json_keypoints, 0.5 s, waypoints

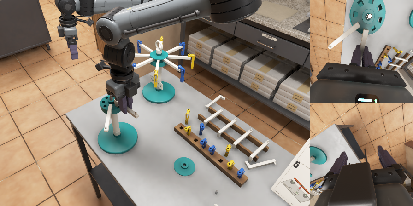R 608 -210 1024, 9 0 -100, 0 -100 0, 94. L 506 247 1035, 0 0 -100, -93 -37 0, 11. Base. Camera 643 820 1594, -28 -68 -68, -92 39 0
{"right": {"points": [596.4, -210.0, 1143.3, 607.7, -153.3, 1023.7, 607.8, -267.3, 1024.0]}, "left": {"points": [505.3, 246.9, 1155.2, 491.3, 241.1, 1035.1, 519.9, 252.5, 1035.2]}, "base": [0.0, 0.0, 0.000]}

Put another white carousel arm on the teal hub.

{"right": {"points": [596.5, -210.2, 1143.1, 607.0, -153.5, 1023.4, 607.1, -267.5, 1023.6]}, "left": {"points": [505.2, 247.4, 1143.4, 496.4, 243.4, 1023.4, 514.9, 251.0, 1023.5]}}
